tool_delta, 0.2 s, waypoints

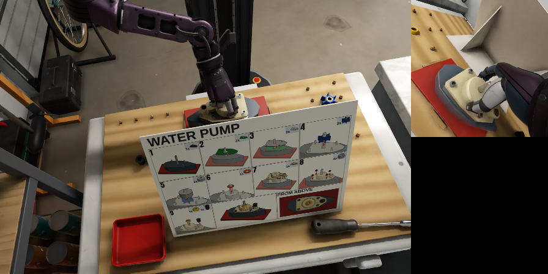R -13 632 424, 0 100 0, 40 0 -92, 54, tips 13 6 105, 20 72 105, 5 73 106, -8 33 49, -18 33 44. Base. Camera 737, -10 88 46, 99 11 0

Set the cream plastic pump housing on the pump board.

R500499495500500500484t502534493i499483498m500482496r500501499l500501500 B500500500
